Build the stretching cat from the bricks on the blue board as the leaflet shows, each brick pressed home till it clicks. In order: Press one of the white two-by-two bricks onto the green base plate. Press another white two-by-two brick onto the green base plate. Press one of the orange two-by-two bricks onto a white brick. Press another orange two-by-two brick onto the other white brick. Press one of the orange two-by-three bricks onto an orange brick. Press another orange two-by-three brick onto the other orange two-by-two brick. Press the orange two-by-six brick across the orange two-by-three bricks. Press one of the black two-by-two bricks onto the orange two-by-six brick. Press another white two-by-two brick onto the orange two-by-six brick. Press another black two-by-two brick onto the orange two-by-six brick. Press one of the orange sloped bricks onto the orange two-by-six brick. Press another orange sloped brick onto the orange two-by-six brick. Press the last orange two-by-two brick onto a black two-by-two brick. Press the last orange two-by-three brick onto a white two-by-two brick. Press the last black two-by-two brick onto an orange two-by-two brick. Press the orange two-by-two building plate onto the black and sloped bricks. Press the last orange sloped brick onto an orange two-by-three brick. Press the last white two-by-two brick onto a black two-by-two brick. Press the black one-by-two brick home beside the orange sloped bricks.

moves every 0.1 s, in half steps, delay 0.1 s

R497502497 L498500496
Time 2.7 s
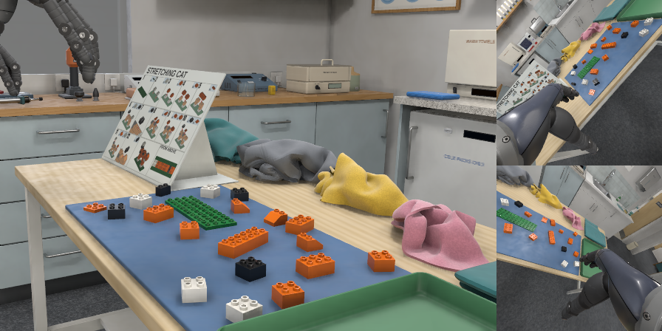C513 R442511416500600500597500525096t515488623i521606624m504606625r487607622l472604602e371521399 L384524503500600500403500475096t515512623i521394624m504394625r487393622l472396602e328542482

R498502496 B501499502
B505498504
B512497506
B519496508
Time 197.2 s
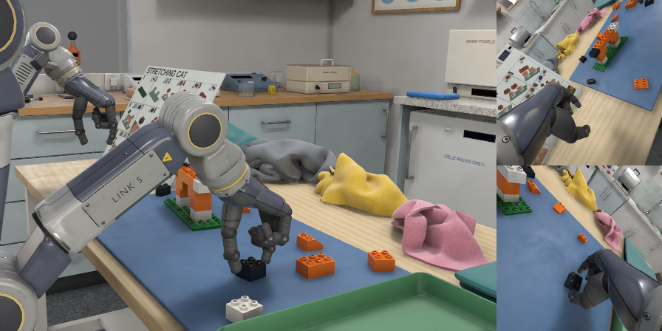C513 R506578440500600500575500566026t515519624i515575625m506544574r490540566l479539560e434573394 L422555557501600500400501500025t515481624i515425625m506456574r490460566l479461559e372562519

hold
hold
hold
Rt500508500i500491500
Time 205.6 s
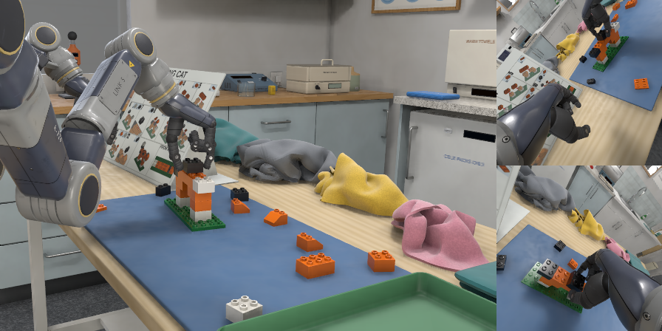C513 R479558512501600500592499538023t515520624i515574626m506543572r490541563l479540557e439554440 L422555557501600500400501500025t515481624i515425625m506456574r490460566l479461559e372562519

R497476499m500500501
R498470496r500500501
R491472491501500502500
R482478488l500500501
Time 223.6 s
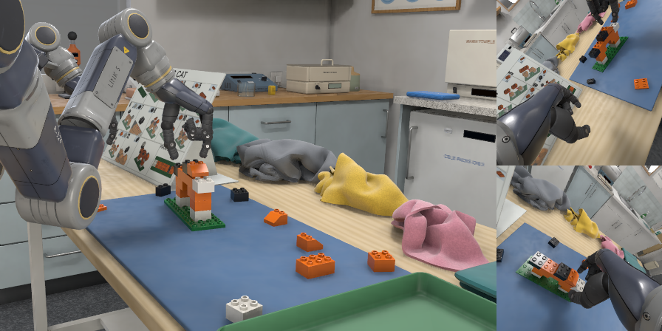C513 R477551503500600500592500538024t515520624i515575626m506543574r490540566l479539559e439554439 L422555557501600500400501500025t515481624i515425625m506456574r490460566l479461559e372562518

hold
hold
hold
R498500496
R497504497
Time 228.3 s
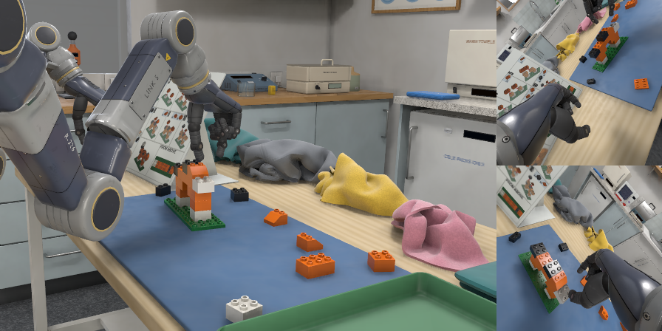C513 R489550502500600500560500580024t515520624i515574625m506544574r490540566l479539559e448556435 L422555557501600500400501500025t515481624i515425625m506456574r490460566l479461559e372562518

R525498497502470499500t500499500
R525498497500468500500
R525498497500468500500
R526498495500470500500
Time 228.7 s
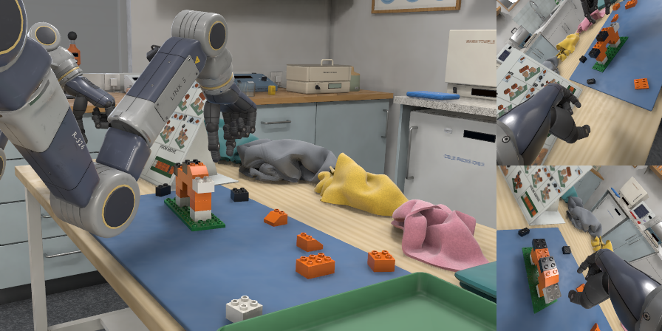C513 R495550502500600500539500592024t515519624i515574625m506544574r490540566l479539559e453554435 L422555557501600500400501500025t515481624i515425625m506456574r490460566l479461559e372562518

R526498495500470500500
R525498497502468499500
R525500497502468499500
R527500497500470500500
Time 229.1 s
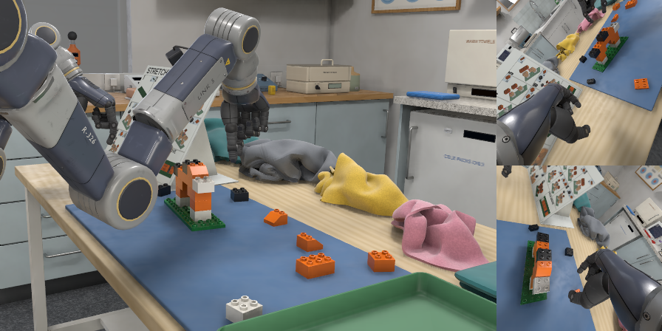C513 R501550502501600500515500599024t515519624i515574625m506544574r490540566l479539559e459551436 L422555557501600500400501500025t515481624i515425625m506456574r490460566l479461559e372562518

R525500497501470502500i499501500
R525500497501468502500
R527498497500468500500i500501500
R527498497500470500500
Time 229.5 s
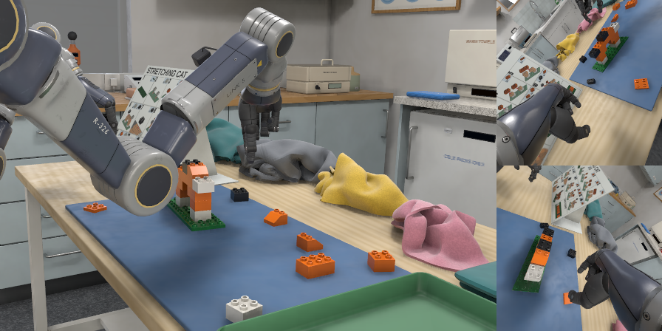C513 R507550502500600500491500600025t515519624i515575625m506544574r490540566l479539559e466547437 L422555557501600500400501500025t515481624i515425625m506456574r490460566l479461559e372562518

R524500496502470499500t500499500
R524502496502468499500
R524502496500468500500
R521502497500470500500
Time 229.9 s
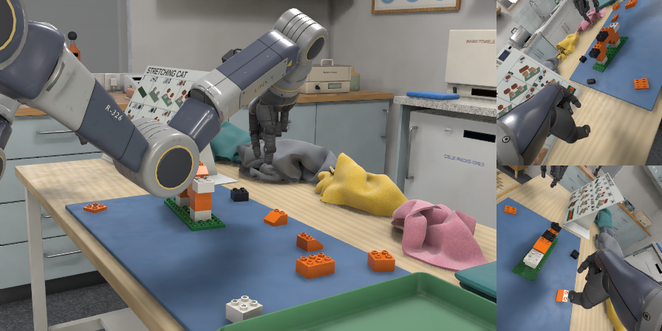C513 R513551501500600500467500594026t515518624i515575625m506544574r490540566l479539559e473540437 L422555557501600500400501500025t515481624i515425625m506456574r490460566l479461559e372562518

R516504497502470499500
R520512495502472499500
R524524494500478500500
R519550494500488500500
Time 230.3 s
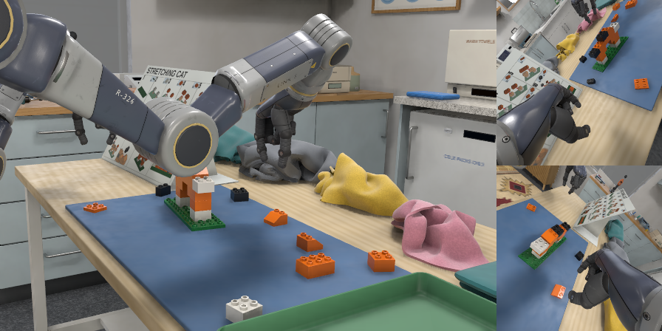C513 R517553501500600500447500585026t515518624i515575625m506544574r490540566l479539559e479533438 L422555557501600500400501500025t515481624i515425625m506456574r490460566l479461559e372562518

R510572493
R503572497
R500556500
R499540498
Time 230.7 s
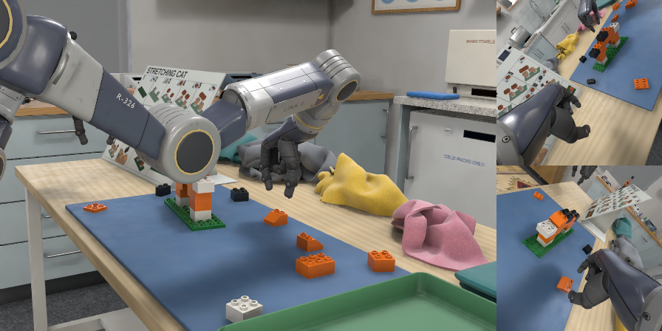C513 R520566501500600500444500583026t515518624i515575625m506544574r490540566l479539559e480535435 L422555557501600500400501500025t515481624i515425625m506456574r490460566l479461559e372562518

R498528496
R498518496
R499510498
hold
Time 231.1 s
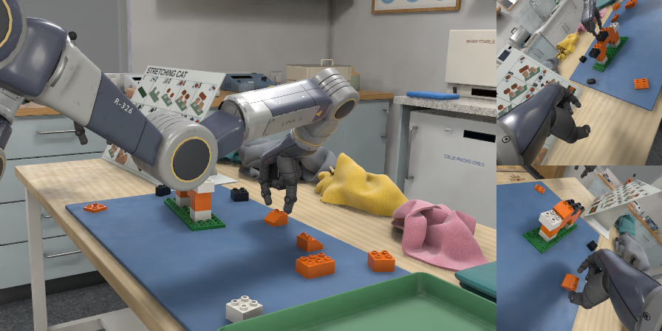C513 R519574501500600500444500583026t515518624i515575625m506544574r490540566l479539559e479537434 L422555557501600500400501500025t515481624i515425625m506456574r490460566l479461559e372562518

hold
hold
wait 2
R498502496
R497506497
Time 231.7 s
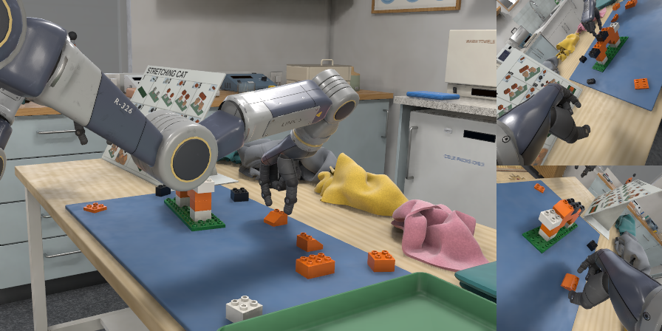C513 R520574501500600500444500583026t515518624i515575625m506544574r490540566l479539559e479537434 L422555557501600500400501500025t515481624i515425625m506456574r490460566l479461559e372562518

R497510497
R497514497
R498514496
R499512498
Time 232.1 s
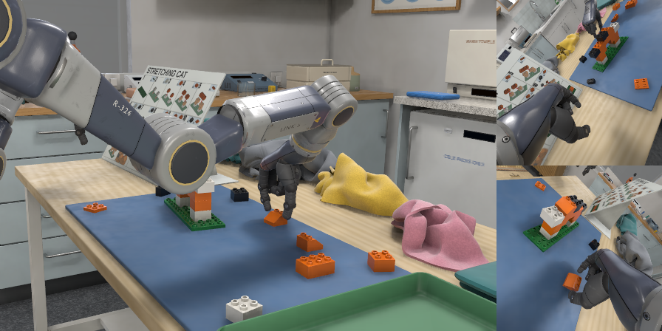C513 R519577501500600500444500583026t515518624i515575625m506544574r490540566l479539559e479538434 L422555557501600500400501500025t515481624i515425625m506456574r490460566l479461559e372562518

R499510498
R497506497
hold
hold
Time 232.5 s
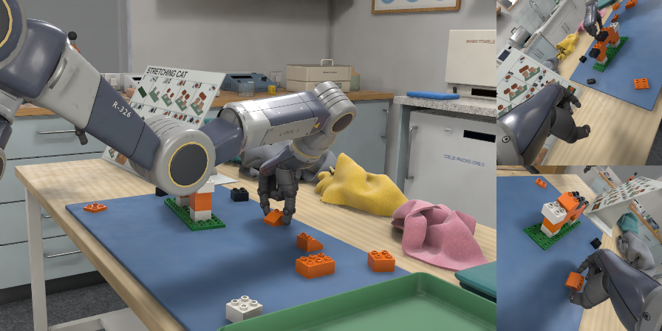C513 R519579501500600500444500583026t515518624i515575625m506544574r490540566l479539559e479538434 L422555557501600500400501500025t515481624i515425625m506456574r490460566l479461559e372562518

hold
Rt501509500i500492500
Rt500512500i500488500
Rt500512500i500488500
Rt500503500i500495500
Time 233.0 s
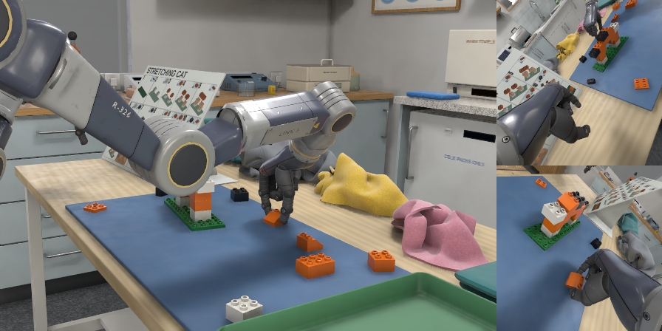C513 R519579501500600500444500583015t515525625i515569626m506544574r490540566l479539559e478539434 L422555557501600500400501500025t515481624i515425625m506456574r490460566l479461559e372562518

Rt501504498i501494498m500500499r500500499
Rt501508497i502491497m500500497r500500497l500500497
Rt501509497l501500497
Rt501511498i501491498m500500497r500500497
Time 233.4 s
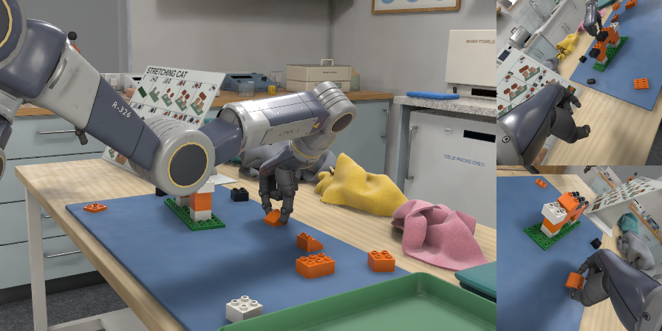C513 R519579501500600500444500583015t515525624i515567626m506544573r490540565l479539558e479539434 L422555557501600500400501500025t515481624i515425625m506456574r490460566l479461559e372562518

Rm500500497r500500497l501501498
Rm500500497l500500498
Ri501490498m500500497r500500497l500500498
R498490496m500500497r500501497l500500498
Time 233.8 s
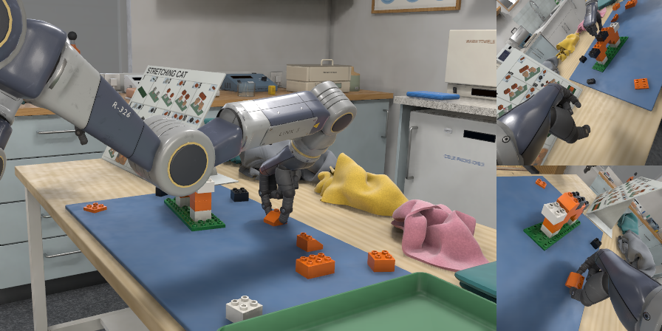C513 R519579501500600500444500583015t515526624i515568626m507544568r490540561l479539555e479539434 L422555557501600500400501500025t515481624i515425625m506456574r490460566l479461559e372562518

R497476497
R497454499m500500497r500501498l500501498
R497434499
R499420498
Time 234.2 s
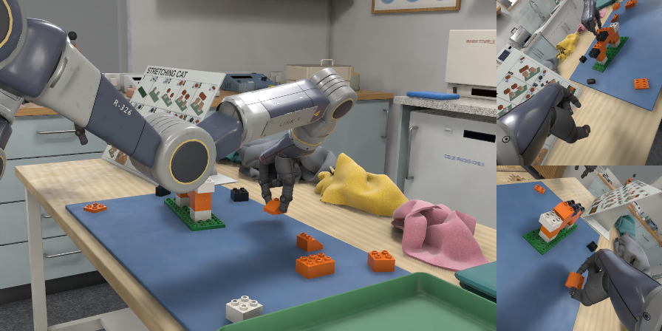C513 R519572501500600500444500583015t515526624i515568626m507544565r490541558l479540552e479538434 L422555557501600500400501500025t515481624i515425625m506456574r490460566l479461559e372562518

R498408496m500501498r500501499l500501499
R492414497498504501500e505468520
R482436504498510501500
R476460511500518500500r500501499
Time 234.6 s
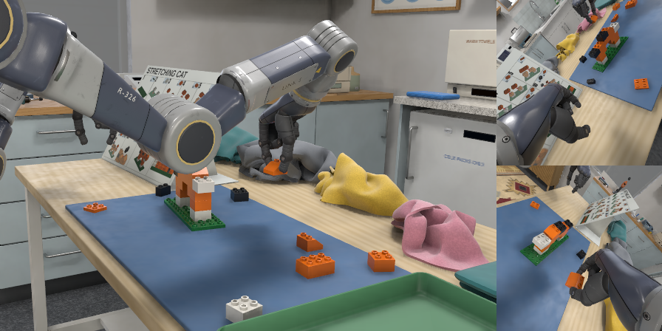C513 R518553501500600500446500584015t515526624i515568626m507545563r490542557l478541551e480532437 L422555557501600500400501500025t515481624i515425625m506456574r490460566l479461559e372562518

R478480510500528500500
R479494507500532500500
R477498508500532500500
R474500510500532500500
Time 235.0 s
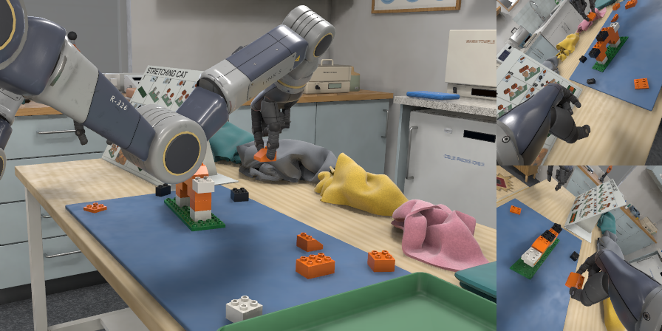C513 R513549504500600500465500594015t515526624i515568626m507545563r490542556l478541551e475536439 L422555557501600500400501500025t515481624i515425625m506456574r490460566l479461559e372562518

R474502510499534498500
R474502510499534498500
R473500512502532499500
R472498510502532499500
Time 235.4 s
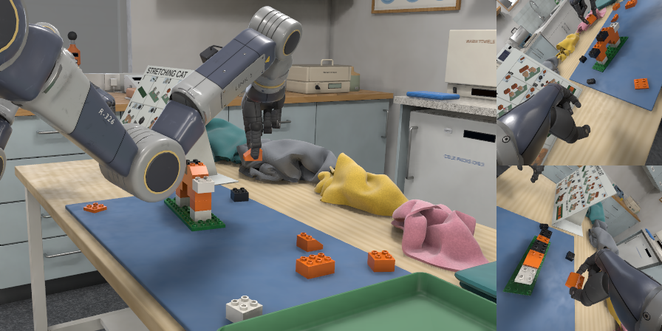C513 R507550507501600499491501600015t515526624i515568626m507545563r490542556l478541551e468542439 L422555557501600500400501500025t515481624i515425625m506456574r490460566l479461559e372562518

R472498510499534498500
R472500510499532498500
R470500511500532500500
R470498511500534500500
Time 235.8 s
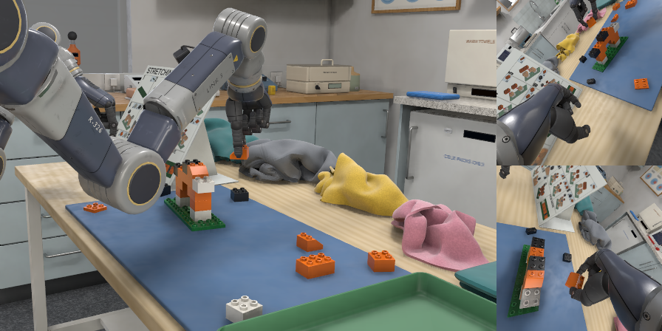C513 R501550510501600499516500599015t515526624i515568626m507545563r490542556l478541551e461547439 L422555557501600500400501500025t515481624i515425625m506456574r490460566l479461559e372562518

R470498511500534500500
R472496510500532500500
R472498510499532498500
R471500509499532498500
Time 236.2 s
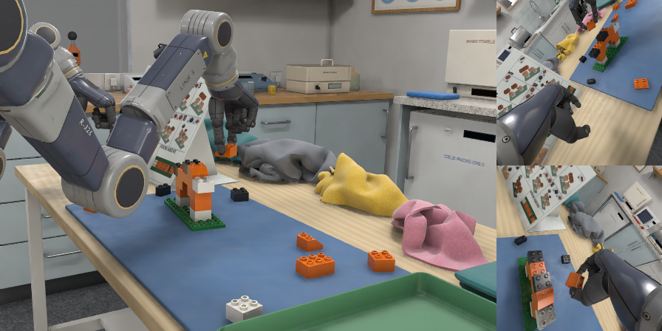C513 R495550512501600499538500592015t515526624i515568626m507545563r490542556l478541551e455549440 L422555557501600500400501500025t515481624i515425625m506456574r490460566l479461559e372562518

R472500510500532500500
R473498512500534500500
R473498512499534498500
R472498510501532497500
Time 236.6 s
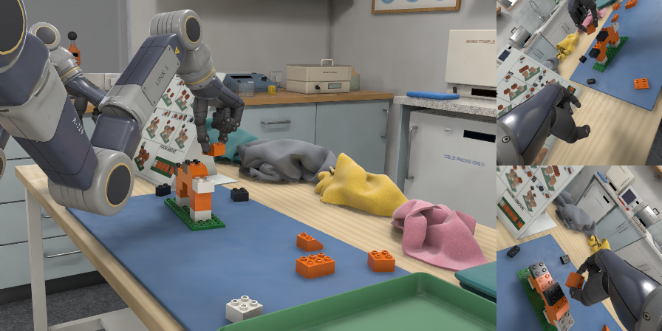C513 R488550516501600498563500578015t515526624i515568626m507545563r490542556l478541551e450549442 L422555557501600500400501500025t515481624i515425625m506456574r490460566l479461559e372562518

R472498510502532499500
R475498509500534500500
R477500508500534500500
R481500506500532500500
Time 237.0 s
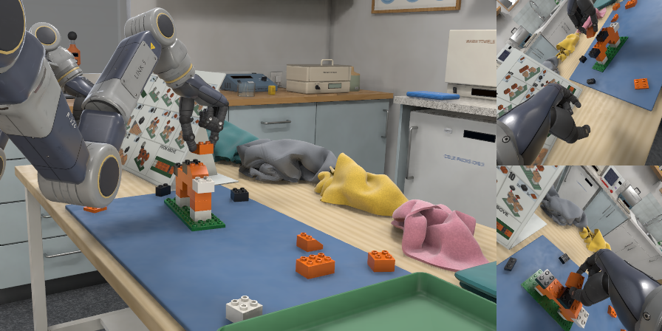C513 R483550518502600499581500559015t515526624i515568626m507545563r490542556l478541551e446548444 L422555557501600500400501500025t515481624i515425625m506456574r490460566l479461559e372562518

R486500504499532498500
R485502505499526498500
R477508508500516500500
R477514508500510500500
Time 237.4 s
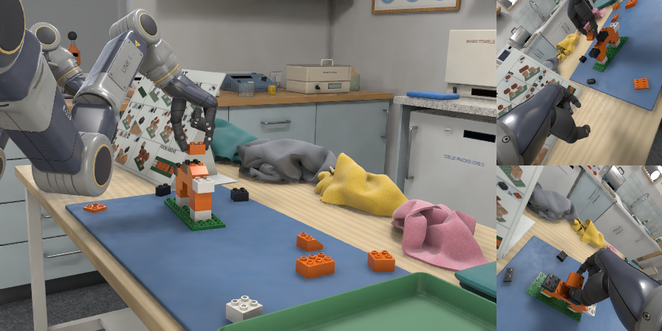C513 R479551520502600498592499540015t515526624i515568626m507545563r490542556l478541551e442545447 L422555557501600500400501500025t515481624i515425625m506456574r490460566l479461559e372562518

R487522506500504500500
R495522502e489506496
R499514498
R500508496
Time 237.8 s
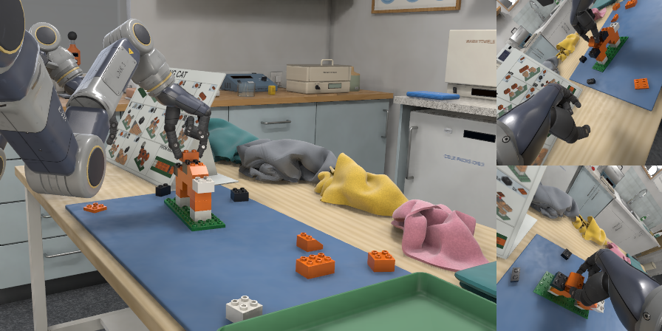C513 R476555522502600498593499537015t515526624i515568626m507545563r490542556l478541551e440546447 L422555557501600500400501500025t515481624i515425625m506456574r490460566l479461559e372562518

R500506496
hold
hold
hold
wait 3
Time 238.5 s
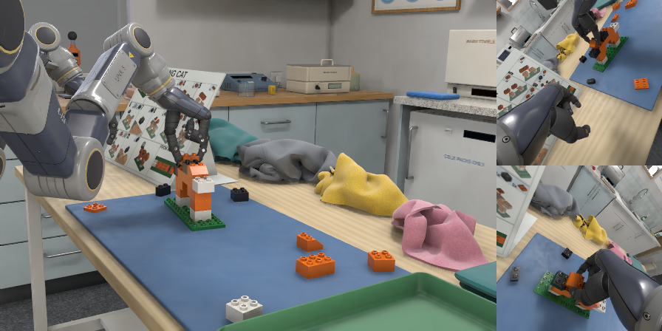C513 R476556522501600498593499538015t515526624i515568626m507545563r490542556l478541551e439546447 L422555557501600500400501500025t515481624i515425625m506456574r490460566l479461559e372562518

R499498492502498499500
R496500486504498498500t500509498i501489497
R495500485504498498500
R497500488502496499500
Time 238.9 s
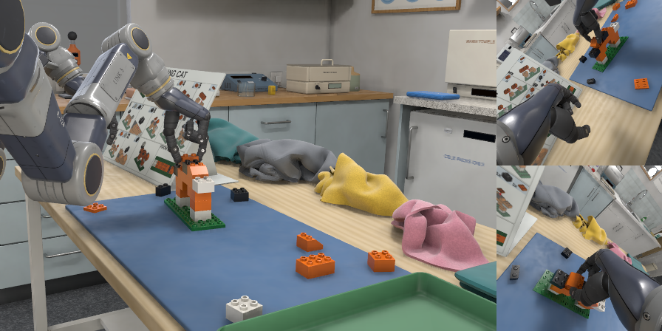C513 R476556520502600500592498539015t515526624i515567626m507545563r490542556l478541551e439548445 L422555557501600500400501500025t515481624i515425625m506456574r490460566l479461559e372562518

R499500492
hold
hold
hold
hold
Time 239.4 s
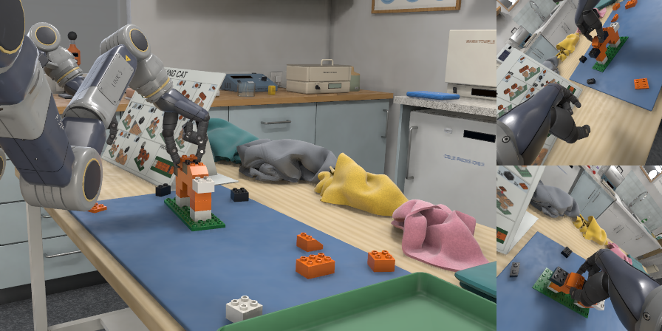C513 R476557519502600500592498540015t515525624i515567625m507545563r490542556l478541551e439549444 L422555557501600500400501500025t515481624i515425625m506456574r490460566l479461559e372562518

R501500497
R501502497
R499506498
R498506496
R498504496
hold
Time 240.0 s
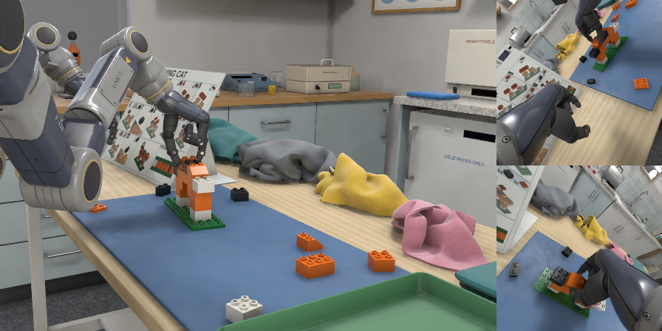C513 R476557519502600500592498540015t515525624i515567625m507545563r490542556l478541551e439550444 L422555557501600500400501500025t515481624i515425625m506456574r490460566l479461559e372562518

hold
hold
R499498498
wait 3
Rt500506499i501494499
Rt500501500i500499500
Rt500499500i500501500
Rt500497500i500502500
Rt500496500i500503500
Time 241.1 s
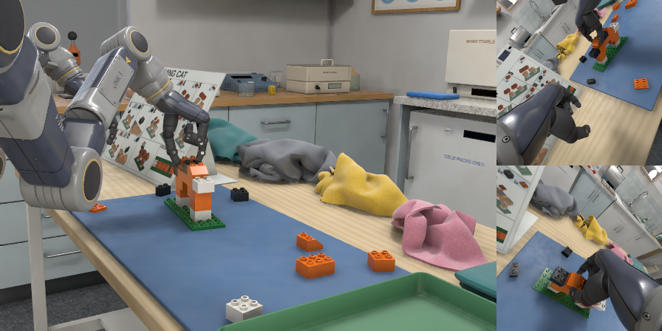C513 R476557519502600500592498540017t515524625i515568626m507545563r490542556l478541551e439550444 L422555557501600500400501500025t515481624i515425625m506456574r490460566l479461559e372562518

Rt500495500i500505500m500500502r500499501l500499501
Rt500497500m500499506r500497503l500499504
Rt500499500m500498507r500498506l500499503
Rm500499507l501499506
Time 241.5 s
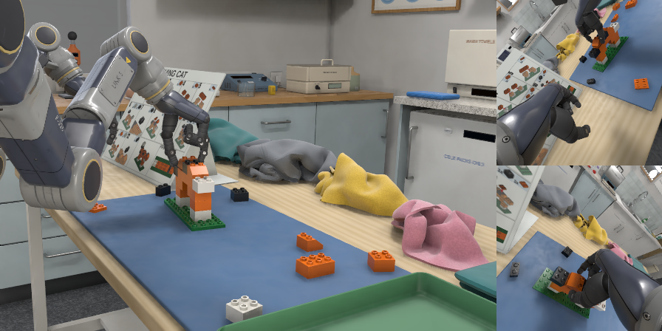C513 R476557519502600500592498540024t515519625i514573626m507544565r490541558l478540553e439550444 L422555557501600500400501500025t515481624i515425625m506456574r490460566l479461559e372562518

Rm500500505r500500503l501499504
Rm500501504r500500502l501499504
R498494496r500500502
R497486497r500500502
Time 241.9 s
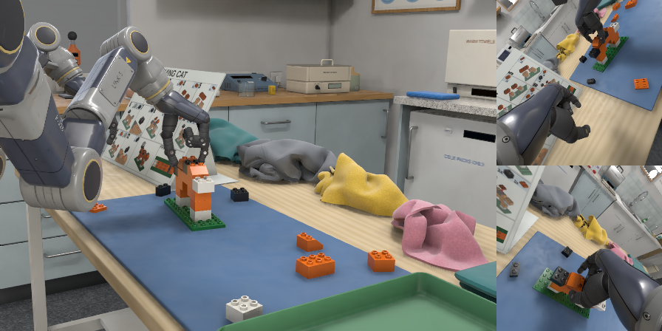C513 R476557519502600500592498540024t515519625i515574626m507543573r490540563l479539558e439550444 L422555557501600500400501500025t515481624i515425625m506456574r490460566l479461559e372562518

R497476497r500500502
R493472494
R487476490
R480482489501502502500
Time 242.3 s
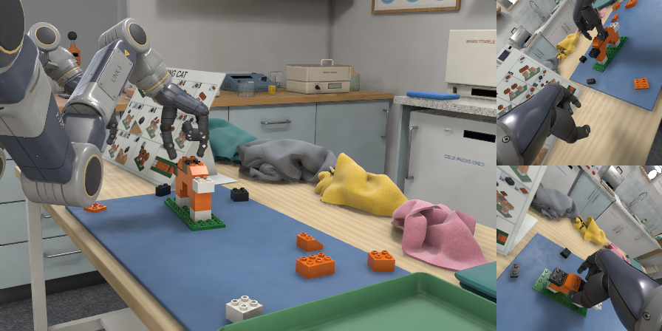C513 R476554519502600500592498540024t515519625i515574626m507544574r490540565l479539559e439548445 L422555557501600500400501500025t515481624i515425625m506456574r490460566l479461559e372562518

R478492490
R481498491501500502500
R485502491499500503500
R489502494499502503500
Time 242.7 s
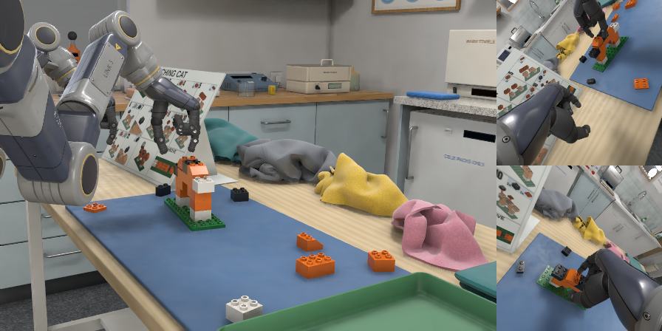C513 R471551517501600500592499539024t515519625i515574626m507544574r490540565l479539560e438548445 L422555557501600500400501500025t515481624i515425625m506456574r490460566l479461559e372562518

hold
hold
hold
R498500496
R498506496
